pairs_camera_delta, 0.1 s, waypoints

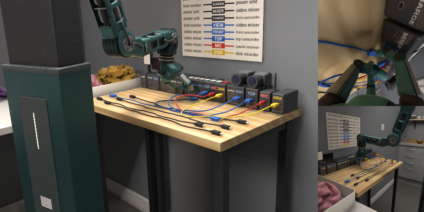R 118 -49 1432, 61 76 24, 79 -60 -11, 34, tips 0 29 107, 20 12 152, -20 12 152. Base. Camera 355, -5 -97 -26

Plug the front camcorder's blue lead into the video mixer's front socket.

position x=+2 y=+15 z=+5 rotation rx=+0.1 ry=+0.3 rz=+0.1 grip=-1 thumb thumb_x=+0 thumb_y=+0 thumb_z=+0 index index_x=+0 index_y=+0 index_z=+0 middle middle_x=+0 middle_y=+0 middle_z=+0 | base forward=+0 left=+0 turn_left=+0.0
